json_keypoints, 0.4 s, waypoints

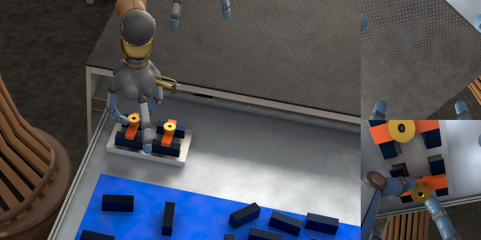R 640 -200 83, 0 0 -100, -77 -64 0, 26, tips 0 -24 178, 115 0 177, 0 22 178, -128 0 172. L 670 94 276, 0 0 -100, 0 -100 0, 195, tips 0 110 179, 110 0 179, 0 -110 179, -110 0 179. Camera 1051 -1281 1147, -19 71 -68, 94 33 8
{"right": {"points": [639.9, -199.8, 202.8, 657.6, -184.8, 82.8, 622.0, -214.5, 82.8], "thumb": [0.0, -23.7, 177.9], "index": [115.2, 0.3, 177.1], "middle": [0.0, 22.2, 178.3], "ring": [-128.3, 0.1, 171.5]}, "left": {"points": [670.7, 94.2, 395.8, 670.4, -13.5, 275.7, 670.4, 201.9, 275.8], "thumb": [0.0, 109.8, 178.8], "index": [109.8, 0.0, 178.8], "middle": [0.0, -109.8, 178.8], "ring": [-109.8, 0.0, 178.8]}}

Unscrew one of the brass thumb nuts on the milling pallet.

{"right": {"points": [640.6, -199.4, 203.0, 642.3, -184.1, 83.0, 638.4, -215.2, 83.1], "thumb": [0.0, -18.1, 174.8], "index": [115.1, 0.3, 177.1], "middle": [1.1, 11.4, 173.3], "ring": [-127.9, 0.1, 171.7]}, "left": {"points": [670.9, 93.8, 396.2, 670.8, -13.7, 276.1, 670.6, 201.7, 276.4]}}
